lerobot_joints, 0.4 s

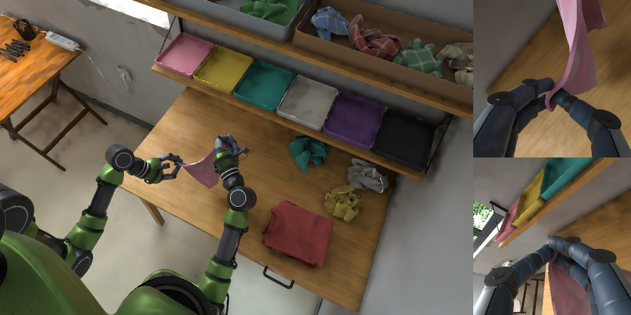R joints -8 0 116 78 -47 75, 621 -20 1152, 83 43 -35, 10 -74 -67, 0, tips 0 -5 145, 12 4 146, -12 5 147. L joints 2 -9 126 36 -102 27, 515 135 1022, 78 -25 -58, -60 -60 -54, 0, tips 0 7 146, 12 -6 147, -12 -6 148. Torso joints 698. Base. Camera 124 -305 2017, 45 22 -86, 46 -89 1
{"right_j1.pos": -8.3, "right_j2.pos": 0.5, "right_j3.pos": 115.9, "right_j4.pos": 77.7, "right_j5.pos": -46.9, "right_j6.pos": 75.4, "right_grip.pos": 0, "right_thumb_x.pos": 0.0, "right_thumb_y.pos": -5.4, "right_thumb_z.pos": 145.0, "right_index_x.pos": 11.5, "right_index_y.pos": 4.2, "right_index_z.pos": 146.3, "right_middle_x.pos": -11.5, "right_middle_y.pos": 5.1, "right_middle_z.pos": 146.6, "left_j1.pos": 2.3, "left_j2.pos": -8.5, "left_j3.pos": 126.5, "left_j4.pos": 36.5, "left_j5.pos": -101.7, "left_j6.pos": 26.9, "left_grip.pos": 0, "left_thumb_x.pos": 0.0, "left_thumb_y.pos": 7.5, "left_thumb_z.pos": 145.9, "left_index_x.pos": 11.5, "left_index_y.pos": -6.3, "left_index_z.pos": 147.4, "left_middle_x.pos": -11.5, "left_middle_y.pos": -5.8, "left_middle_z.pos": 148.0, "t1.pos": 697.5, "forward.pos": 0.0, "left.pos": 0.0, "turn_left.pos": 0.0}

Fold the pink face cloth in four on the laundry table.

{"right_j1.pos": -8.1, "right_j2.pos": -1.1, "right_j3.pos": 113.0, "right_j4.pos": 83.5, "right_j5.pos": -39.1, "right_j6.pos": 81.1, "right_grip.pos": 0, "right_thumb_x.pos": 0.0, "right_thumb_y.pos": 13.3, "right_thumb_z.pos": 134.6, "right_index_x.pos": 11.5, "right_index_y.pos": -10.5, "right_index_z.pos": 138.7, "right_middle_x.pos": -11.5, "right_middle_y.pos": -9.8, "right_middle_z.pos": 139.4, "left_j1.pos": -6.7, "left_j2.pos": -10.7, "left_j3.pos": 133.8, "left_j4.pos": 18.3, "left_j5.pos": -101.4, "left_j6.pos": 34.4, "left_grip.pos": 0, "left_thumb_x.pos": 0.0, "left_thumb_y.pos": -9.5, "left_thumb_z.pos": 137.5, "left_index_x.pos": 11.5, "left_index_y.pos": 8.3, "left_index_z.pos": 140.6, "left_middle_x.pos": -11.5, "left_middle_y.pos": 9.2, "left_middle_z.pos": 140.9, "t1.pos": 697.5, "forward.pos": 0.0, "left.pos": 0.0, "turn_left.pos": 0.0}
